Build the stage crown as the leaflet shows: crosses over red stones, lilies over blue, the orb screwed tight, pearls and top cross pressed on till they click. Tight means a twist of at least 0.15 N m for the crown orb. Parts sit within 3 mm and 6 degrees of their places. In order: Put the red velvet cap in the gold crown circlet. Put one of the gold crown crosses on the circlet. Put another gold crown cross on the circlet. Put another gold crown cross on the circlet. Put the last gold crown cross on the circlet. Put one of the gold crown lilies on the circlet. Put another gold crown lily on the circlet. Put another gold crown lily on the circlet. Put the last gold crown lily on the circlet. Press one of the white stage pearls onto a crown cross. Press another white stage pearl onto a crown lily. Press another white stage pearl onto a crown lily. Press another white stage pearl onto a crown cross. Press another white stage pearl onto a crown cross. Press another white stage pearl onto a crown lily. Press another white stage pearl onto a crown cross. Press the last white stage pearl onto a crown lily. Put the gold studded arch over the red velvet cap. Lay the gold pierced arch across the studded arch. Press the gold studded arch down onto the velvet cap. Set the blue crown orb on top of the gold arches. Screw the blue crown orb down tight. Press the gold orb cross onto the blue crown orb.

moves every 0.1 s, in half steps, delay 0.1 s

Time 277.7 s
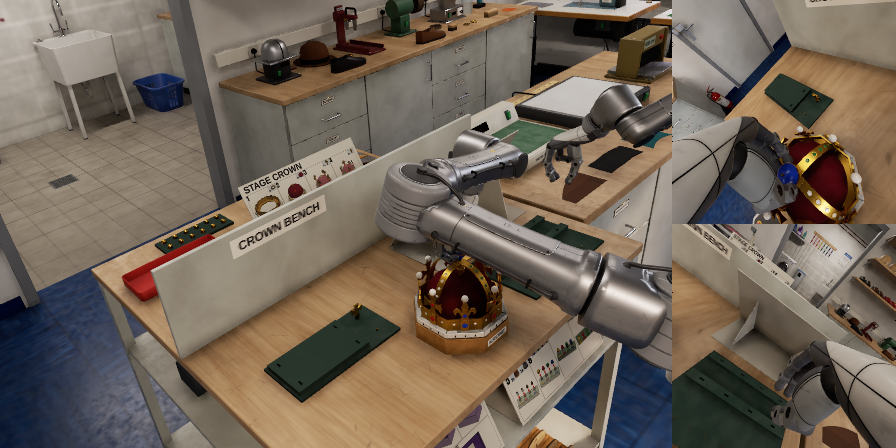C530 R625674580500600499433501574020t516533634i526569636m507569635r489544571e727597547 L548680518530594514583467545024t515469634i526429635m506430635r489453560e518607444

Lt500479493
L500498497t500479493m500510496
Lt499479493
Lt499479493
L500498497500504500500t499479493
L499500498500526500500t499479493
L498502501500552500500t499479493
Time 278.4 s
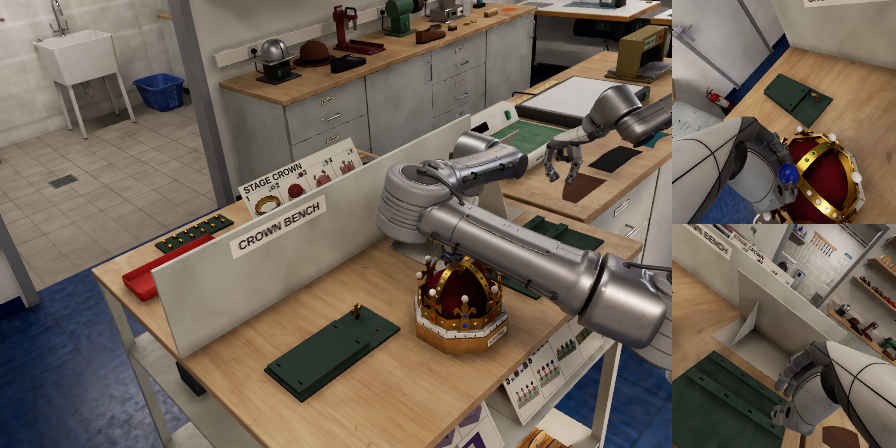C530 R625674580500600499433501574020t516533634i526569636m507569635r489544571e727597547 L548680518530595512584467542024t515469634i526429635m507430635r489453560e518607444

L500502503502580499500t499479493
L500502503502600499500t499479493e482510476
L503502503500610500500t499479493
L504502505500612500500t499478494
L505502503502610499500t499479494
